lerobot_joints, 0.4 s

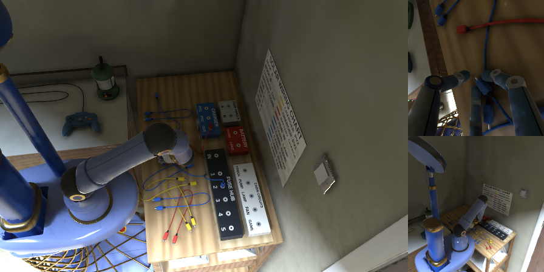R joints 0 49 20 119 50 35 29, 344 266 803, -32 60 -73, 35 -64 -68, 24, tips 0 -20 147, 17 10 147, -17 10 147. Torso joints 531. Base. Camera 350 -536 2098, 12 55 -83, 99 -15 4
{"j1.pos": 0.3, "j2.pos": 49.5, "j3.pos": 20.4, "j4.pos": 119.4, "j5.pos": 50.2, "j6.pos": 34.9, "j7.pos": 29.1, "grip.pos": 17, "thumb_x.pos": 0.0, "thumb_y.pos": -20.4, "thumb_z.pos": 146.6, "index_x.pos": 17.2, "index_y.pos": 9.8, "index_z.pos": 146.5, "middle_x.pos": -17.3, "middle_y.pos": 9.8, "middle_z.pos": 146.5, "t1.pos": 530.7, "forward.pos": 0.0, "left.pos": 0.0, "turn_left.pos": 0.0}

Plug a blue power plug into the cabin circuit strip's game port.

{"j1.pos": 0.9, "j2.pos": 49.3, "j3.pos": 20.3, "j4.pos": 119.6, "j5.pos": 50.3, "j6.pos": 35.0, "j7.pos": 28.8, "grip.pos": 18, "thumb_x.pos": 0.0, "thumb_y.pos": -20.9, "thumb_z.pos": 146.8, "index_x.pos": 17.9, "index_y.pos": 10.4, "index_z.pos": 146.8, "middle_x.pos": -18.1, "middle_y.pos": 9.9, "middle_z.pos": 146.7, "t1.pos": 530.7, "forward.pos": 0.1, "left.pos": 0.0, "turn_left.pos": 0.0}
